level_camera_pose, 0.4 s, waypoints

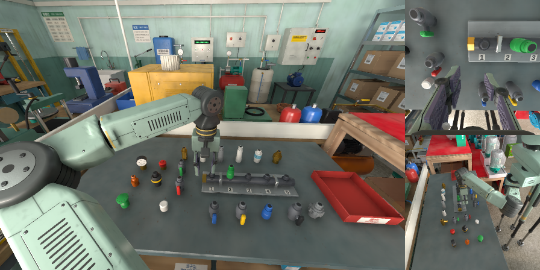R 10 381 378, -1 100 -1, 100 1 -6, 41. Base. Camera 517, 0 54 84, 100 0 0
R502595345499600499600501494041 B500500500

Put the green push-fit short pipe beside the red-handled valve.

R527596356500600500600500494041
